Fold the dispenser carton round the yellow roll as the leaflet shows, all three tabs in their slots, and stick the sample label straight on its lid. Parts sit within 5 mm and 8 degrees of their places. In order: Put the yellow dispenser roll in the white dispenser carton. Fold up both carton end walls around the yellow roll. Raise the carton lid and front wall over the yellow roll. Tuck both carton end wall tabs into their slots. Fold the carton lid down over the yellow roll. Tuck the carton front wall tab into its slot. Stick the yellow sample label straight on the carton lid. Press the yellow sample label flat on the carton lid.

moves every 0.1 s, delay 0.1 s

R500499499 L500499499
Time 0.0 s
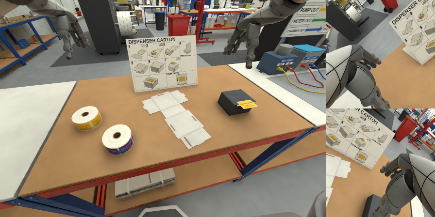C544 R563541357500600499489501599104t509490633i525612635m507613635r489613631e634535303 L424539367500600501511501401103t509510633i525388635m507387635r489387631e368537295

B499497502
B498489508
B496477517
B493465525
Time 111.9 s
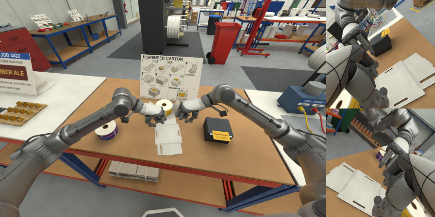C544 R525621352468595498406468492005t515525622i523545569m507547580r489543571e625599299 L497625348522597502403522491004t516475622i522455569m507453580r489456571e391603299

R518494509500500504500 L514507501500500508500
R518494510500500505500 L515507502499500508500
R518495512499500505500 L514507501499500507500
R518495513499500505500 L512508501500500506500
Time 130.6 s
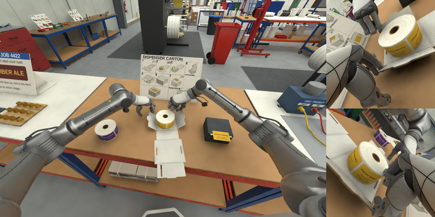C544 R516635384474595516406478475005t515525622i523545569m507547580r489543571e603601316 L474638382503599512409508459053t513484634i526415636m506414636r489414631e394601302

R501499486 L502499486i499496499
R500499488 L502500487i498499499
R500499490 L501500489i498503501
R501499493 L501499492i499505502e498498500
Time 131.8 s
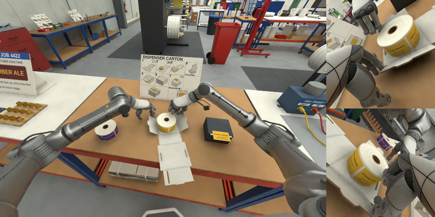C544 R517635377474595515406478475005t516525622i523545569m507547580r489543571e607603312 L475638375504599511409508459053t513484634i527416635m506414636r489414631e390602298

R499497500 L501497500i497497500
R497492501 L501494503i500501501
R497485503 L501489504i501503501
R501480504 L499484503
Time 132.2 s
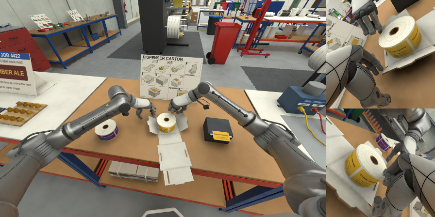C544 R516633378474595515406478475005t516525622i523545569m507547580r489543571e607602313 L475637376504599511409508459055t513484634i524412635m506414636r489414631e391601299

R506477503 L497480500
R510475502 L496478498
R513477501498500502500 L495480497500501499500
R514479500494500506500 L493483496499502497500
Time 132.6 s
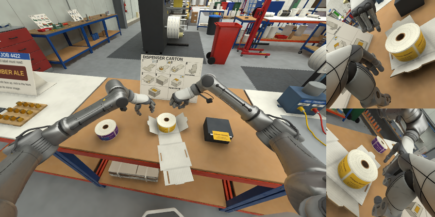C544 R519623380474595515406478475005t516525622i523545569m507547580r489543571e608598315 L474628376504599512409508459054t513484634i524414635m506414636r489414631e390598301

R515482499491501509500 L492487493499504495500
R518484498489501510500e507496498 L491490490499506492500
R520486497490501510500 L490493488499507491500
R521487496491501509500 L490495486498506491500
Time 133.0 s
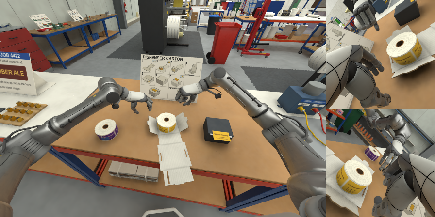C544 R526615379462592503409463480005t516525622i523545569m507547580r489543571e612595314 L471623373513599510408516465054t513484634i524414635m506414636r489414631e385595299

R519490496492500508500 L490496486498505493500
R515492496493500506500 L493498488499504494500
R510495497495500504500 L495499492499503496500
R505497498
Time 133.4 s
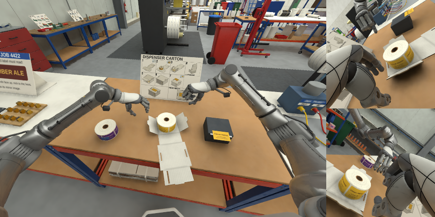C544 R533611378452588494414452485005t516525622i523545569m507547580r489543571e615595311 L469622368524597507407525471054t513484634i524414635m506414636r489414631e380596293

hold
hold
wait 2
R499499499
R499500499
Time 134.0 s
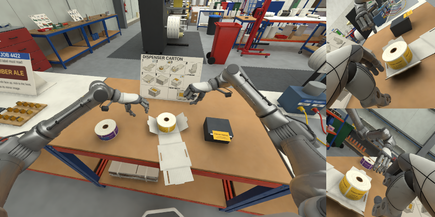C544 R534611377451587493414451486005t516525622i523545569m507547580r489543571e615595311 L468622368524597506407525472054t513484634i524414635m506414636r489414631e380596293

R499500499
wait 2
Rt498493506
Rt499499506
Rt499499506
Rt499498505
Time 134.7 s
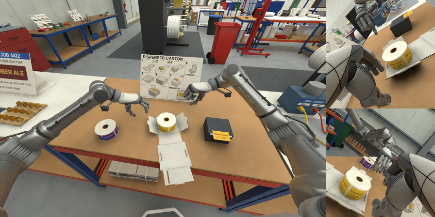C544 R533611378451587493414451486008t514522628i523545569m507547580r489543571e615595311 L468622368524597506407525472054t513484634i524414635m506414636r489414631e380596293

Rt499495505
Rt498492504
Rt498489503
Rt498486502
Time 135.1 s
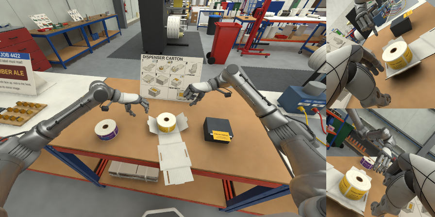C544 R533611378452587493414451486014t513516633i523545569m507547580r489543571e615595311 L468622368524597506407525472054t513484634i524414635m506414636r489414631e380596293

Rt498485501
Rt498488500
Rt499491499
Rt499494499
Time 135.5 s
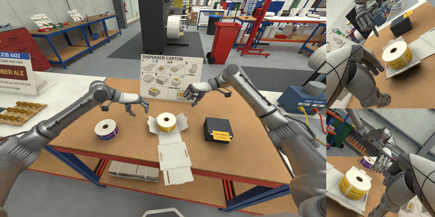C544 R533611378452587493414451486032t510498635i523545569m507547580r489543571e615595311 L468622368524597506407525472054t513484634i524414635m506414636r489414631e380596293

Rt499495499 Lt498509500
Lt498510500
Rt500497500
Rt500497500
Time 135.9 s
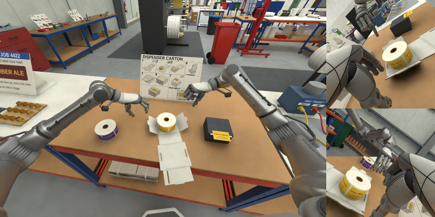C544 R533611378452587493414451486037t509493634i523545569m507547580r489543571e615595311 L468622368524597506407525472062t512492634i524414635m506414636r489414631e380596293

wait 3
Rt500499500
hold
hold
B499500500
B490500500
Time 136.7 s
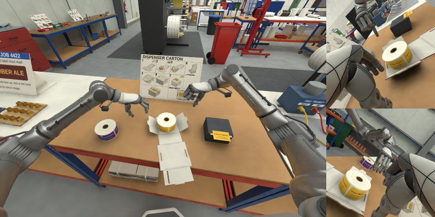C544 R533611378452587493414451486040t509490633i523545569m507547580r489543571e615595311 L468622368524597506407525472064t511494634i524414635m506414636r489414631e380596293

B475500500
B462500500
B457500500
B461500500
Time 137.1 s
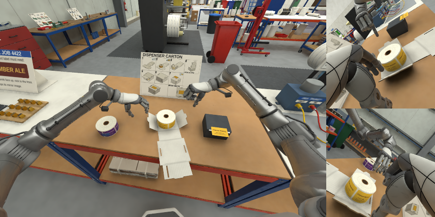C544 R534611376452587493414451486040t509490633i523545569m507547580r489543571e616595309 L468622367524597506407525472064t511494634i524414635m506414636r489414631e379596291

B475500500
hold
hold
hold
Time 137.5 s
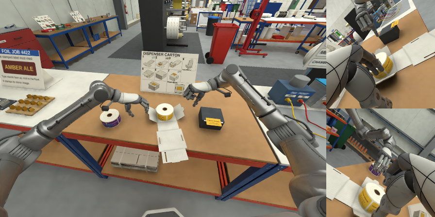C544 R533611379451587493414451486040t509490633i523545569m507547580r489543571e614596314 L468622369524597507407525472064t511494634i524414635m506414636r489414631e380597296

hold
hold
hold
hold
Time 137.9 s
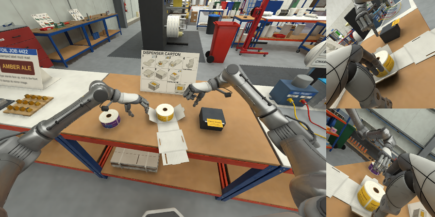C544 R533611377452587493414451486040t509490633i523545569m507547580r489543571e615595311 L468622368524597507407525472064t511494634i524414635m506414636r489414631e379596293

hold
hold
hold
Lt498509500
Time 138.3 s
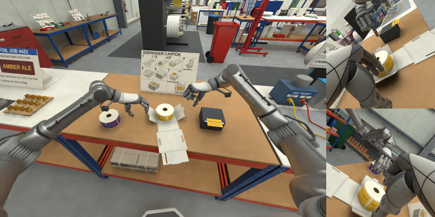C544 R533611378452587493414451486040t509490633i523545569m507547580r489543571e615595311 L468622368524597506407525472064t511494634i524414635m506414636r489414631e380596292

hold
Lt499509500
Lt499507499
hold
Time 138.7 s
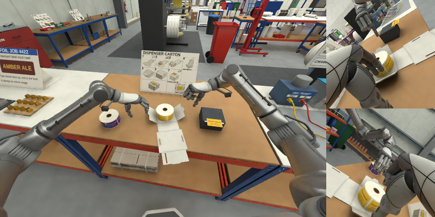C544 R533611378452587493414451486040t509490633i523545569m507547580r489543571e615595311 L468622368524597506407525472073t510503634i524414635m506414636r489414631e380596293

hold
Lt500501500
hold
hold
L500499493500501499500
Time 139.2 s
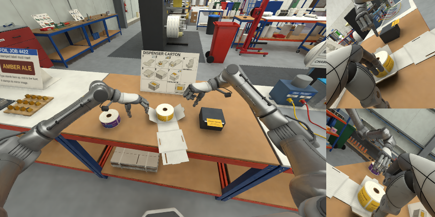C544 R533611378452587493414451486040t509490633i523545569m507547580r489543571e615595311 L468622368524597506407525472078t509508634i524414635m506414636r489414631e380596293

L501499486501502497500
L501499478502503495500
L501500473502504494500
L502499471501504493500
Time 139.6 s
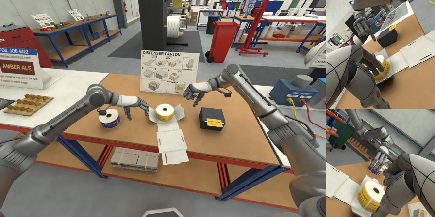C544 R533611377451587493414451486040t509490633i523545569m507547580r489543571e615595311 L469622361529595507408530475078t509508634i524414635m506414636r489414631e377598289

L503500470501504493500
L504500471501504493500
L504500472501504493500
L505500472501504493500
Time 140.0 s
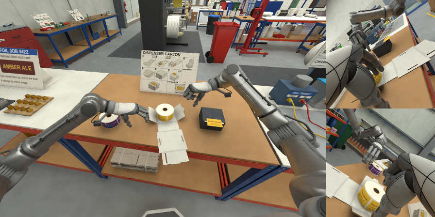C544 R533611378451587493414451486040t509490633i523545569m507547580r489543571e615595311 L471622349539592508410540481078t509508634i524414635m506414636r489414631e373603280

L505500471501504493500
L506502470500503493500
L506503469499501493500
L506504468499500494500
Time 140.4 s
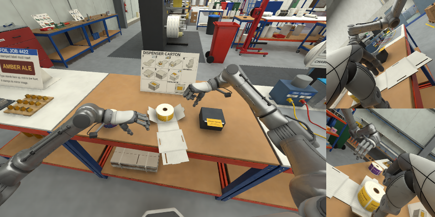C544 R533611378451587493414451486040t509490633i523545569m507547580r489543571e615595311 L474622337548587507414549486078t509508634i524414635m506414636r489414631e371607271

L505505467499500494500
L505507468498500494500
L506509469498500494500
L507510472499500494500
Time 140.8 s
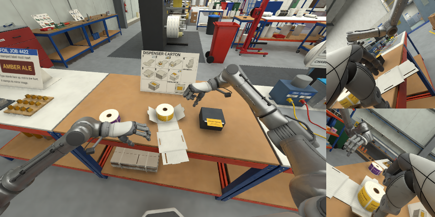C544 R533611378451587493414451486040t509490633i523545569m507547580r489543571e615596311 L477625324556583506419556484078t509508634i524414635m506414636r489414631e369612259

L508511476499500493500
L507512481498501494500
L506513484498501495500
L505517488499500496500
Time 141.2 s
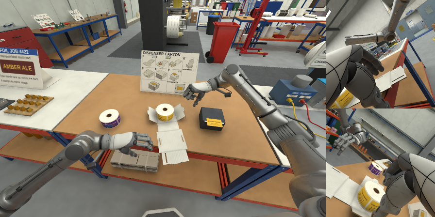C544 R533611378452587493414451486040t509490633i523545569m507547580r489543571e615596311 L480629315563578504424563483078t509508634i524414635m506414636r489414631e370617249

L505521490499500497500
L504525492498500498500
L502529493498500498500
L502531494498500498500
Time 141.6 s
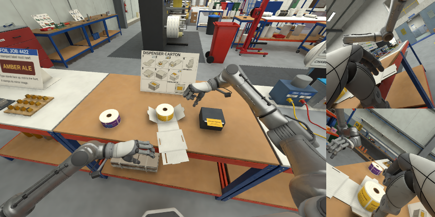C544 R533611378452587493414451486040t509490633i523545569m507547580r489543571e615595311 L482639311566575502427566482078t509508634i524414635m506414636r489414631e373622242

L503531495
L504531497499500499500
L505530498
L506529499
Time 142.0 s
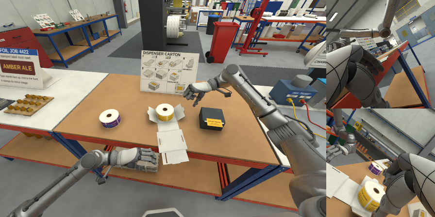C544 R533611378452587493414451486040t509490633i523545569m507547580r489543571e615595311 L484653310568573501429567480078t509508634i524414635m506414636r489414631e377627238

L507527501
L511521503
L516513504
L521506505
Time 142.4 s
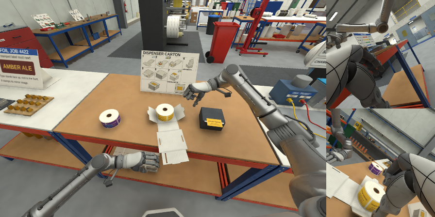C544 R533611378452587493414451486040t509490633i523545569m507547580r489543571e615595311 L488663311569573501429567480078t509508634i524414635m506414636r489414631e383632238

L523501505500499500500
L520499504
L514499502
L507500500
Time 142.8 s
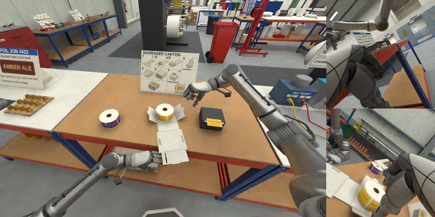C544 R533611378452587493414451486040t509490633i523545569m507547580r489543571e615595311 L497664313569573501429567480078t509508634i524414635m506414636r489414631e389635242

hold
hold
hold
L499496499
L499492500501500500500
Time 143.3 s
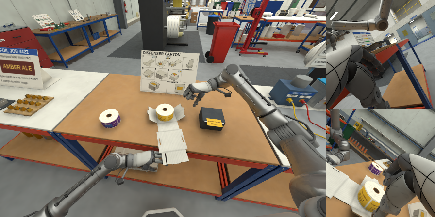C544 R533611378452587493414451486040t509490633i523545569m507547580r489543571e615595311 L498665313569573501429567480078t509508634i524414635m506414636r489414631e390636243

L500487499
L500484498
L500484499
L501483500m501501500
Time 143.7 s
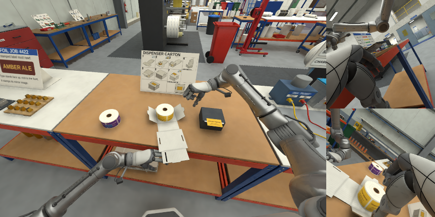C544 R533611378451587493414451486040t509490633i523545569m507547580r489543571e615596311 L498660313568573502429567480078t509508634i524414635m506414636r489414631e389635243

L501483500
L500483500r500499500
L499483501
L499483501
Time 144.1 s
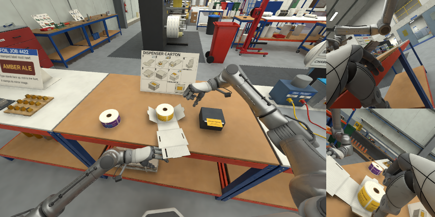C544 R533611378451587493414451486040t509490633i523545569m507547580r489543571e615596311 L498653313568573502429567480077t509508634i524414635m507415636r489414631e387634245

L499483502r500499500
L500483503
L500484503
L499484503501501500500
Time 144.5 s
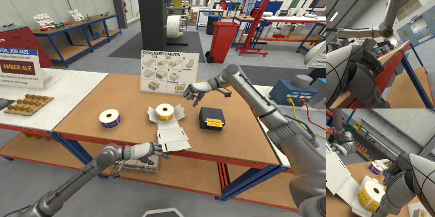C544 R533611378451587493414451486040t509490633i523545569m507547580r489543571e615596311 L498646315568573502429567480077t509508634i524414635m507415636r489414631e386632247

L499484504
L499483505501500500500
L500483506
L500484506501500500500
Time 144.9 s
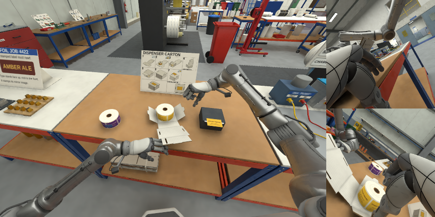C544 R533611378452587493414451486040t509490633i523545569m507547580r489543571e615595311 L498640317568573502428567481077t509508634i524414635m507415636r489414631e385631251

L499484506502500500500
L499484507r501500500
L499485507501500500500
L499485507501500500500
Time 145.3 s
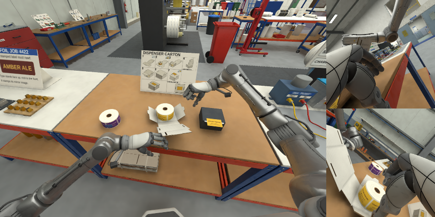C544 R533611378452587493414451486040t509490633i523545569m507547580r489543571e615595311 L497633320568573503428567482077t509508634i524414635m507415636r489414631e384629255

L498486507502500500500r499500500
L498488507
L499490506r498500500
L499493505501500500500r498500500
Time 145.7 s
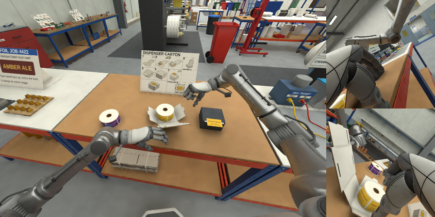C544 R533611378451587493414451486040t509490633i523545569m507547580r489543571e615595311 L497628323568573505428568484077t509508634i524414635m507415636r489414631e384627259

L499496502r498499500
Lr500499500
Lr501499500
Lr503499500
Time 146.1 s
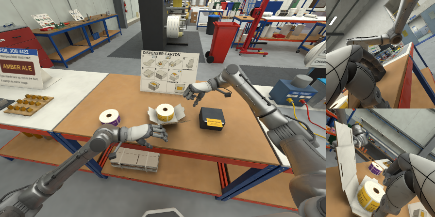C544 R533611378451587493414451486040t509490633i523545569m507547580r489543571e615595311 L497626325568573505428568484077t509508634i524414635m507415636r487414631e384626261

Lr503500500
L500497502r503500500
L499494505501500501500r501501500
L499491509502500501500r499501500
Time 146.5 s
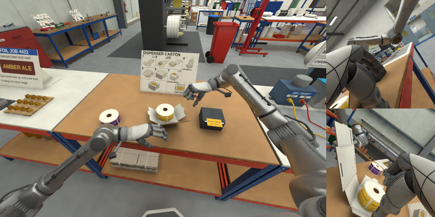C544 R533611378452587493414451486040t509490633i523545569m507547580r489543571e615595311 L497625326568573505428568484077t509508634i524414635m507415636r491414631e384626261

L499489511502499501500r496500500
L499489512503499500500r495499500
L499489513503500500500r495499500
L499490513503500501500r497498500
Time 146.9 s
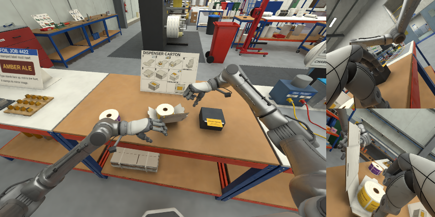C544 R533611378452587493414451486040t509490633i523545569m507547580r489543571e615595311 L496621331567574509428568486077t509508634i524414635m507415636r487414631e384624266

L499490513r500498499
L499491513502500500500r504498499
L499491514503500500500
L498491514503499500500r505500500
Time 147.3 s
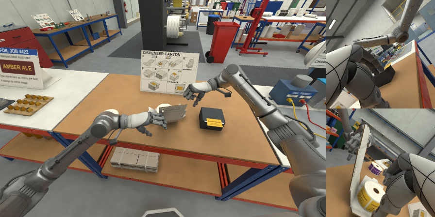C544 R533611378452587493414451486040t509490633i523545569m507547580r489543571e615595311 L496618337567574511427567489077t509508634i524414635m507415636r488413631e385622271

L497491515503499501500r504502501
L498493515503500501500r503503502
L499494514r499503502
L498495515502500500500m499499500r496503501
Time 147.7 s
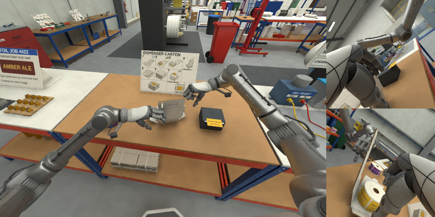C544 R533611378452587493414451486040t509490633i523545569m507547580r489543571e615595311 L495615344566574514426567491077t509508634i524414635m507415636r492414632e385619276

L497496515503500500500r496501500
L497496515503500500500r495498498
L497496515502500501500r495495498
L496496516502499501500r496495498
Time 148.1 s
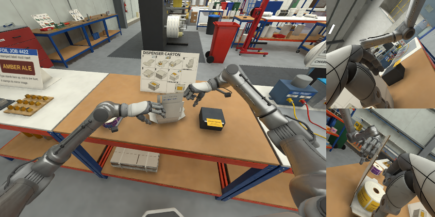C544 R533611378452587493414451486040t509490633i523545569m507547580r489543571e615595311 L494613351566573516426567494077t509508634i524414635m506414636r487415631e387618280

L496496516503499500500r500495498
L496498516502500500500r504497499
L496499516502500501500r505500501
L496499516r505505502
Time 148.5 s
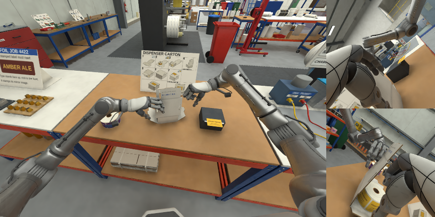C544 R533611378452587493414451486040t509490633i523545569m507547580r489543571e615595311 L492612359565573519426567496077t509508634i524414635m506414636r488410629e388616284

L495500515501500501500r504505502
L495500515501500501500r502505502
L495499515r499506501
L494500515500499501500r496505500
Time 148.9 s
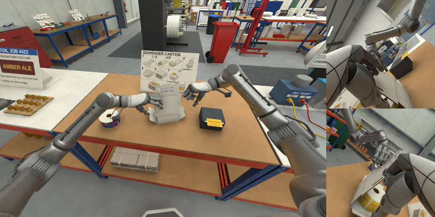C544 R533611378452587493414451486040t509490633i523545569m507547580r489543571e615595311 L490613365564574520425566497078t509508634i524414635m506414636r492414632e390614288

L494501515499499501500r496504499
L494503514498499501500r495497498
L495504512498500501500r496495498
L496504509499500501500r497495498
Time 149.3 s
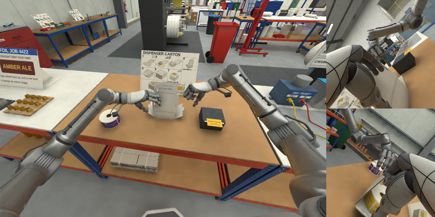C544 R533611378452587493414451486040t509490633i523545569m507547580r489543571e615595311 L488614372563575519424565495078t509508634i524414635m506414636r487417631e392612291

L496503506499500501500r500493499
L497501503r504494500
Lr505498502
Lr505505502
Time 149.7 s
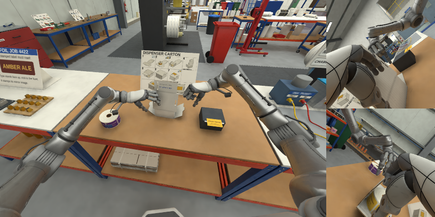C544 R533611378452587493414451486040t509490633i523545569m507547580r489543571e615595311 L487615375563576518424564494078t509508634i524414635m506414636r488409630e393611293

Lr504505502
Lr501507501
Lr498507501
R499499500 Lr496506499
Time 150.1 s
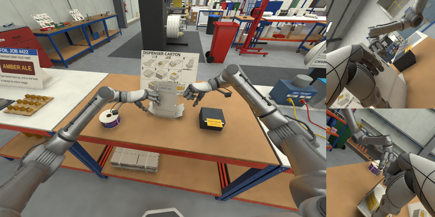C544 R533611378451587493414451486040t509490633i523545569m507547580r489543571e615595311 L487615375563576518424564494078t509508634i524414635m506414636r492415632e393611293

R500498503499502501500 Lr496502498
R501497508497505501500 L500498499r495495498
R501496514494509502500 L500496499r496494498
R500495519493511502500 L500495499r497492499
